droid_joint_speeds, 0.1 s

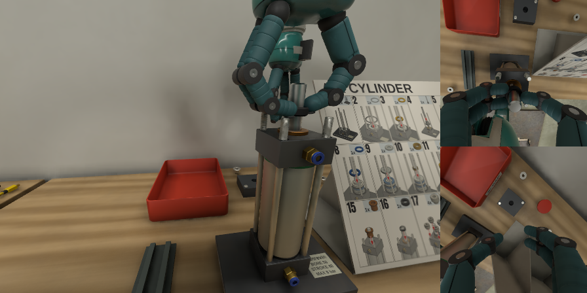R joints 100 53 -80 74 -78 91 -88, 546 -197 201, 0 -1 -100, 66 -75 1, 34, tips 0 -26 145, 12 25 147, -12 25 146. L joints 113 22 -75 87 -75 85 0, 370 -122 219, 2 -8 -100, 2 -100 8, 17, tips 0 19 129, 12 -15 131, -12 -15 130. Torso joints 488. Base. Head -9 17. Camera 200 -14 241, 94 -14 -30, -15 -99 0

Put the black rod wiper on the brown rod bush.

[0.00, 0.00, 0.00, 0.00, 0.00, 0.00, 0.00, 0.73, 0.000, 0.000, 0.000, 0.000, 0.000, 0.000, 0.000, 0.000, 0.000, -0.04, -0.02, -0.03, -0.01, -0.04, -0.04, -0.01, 0.98, 0.000, 0.000, 0.000, 0.000, 0.000, 0.000, 0.000, 0.000, 0.000, 0.000, 0.000, 0.000, 0.00, 0.00, 0.00]
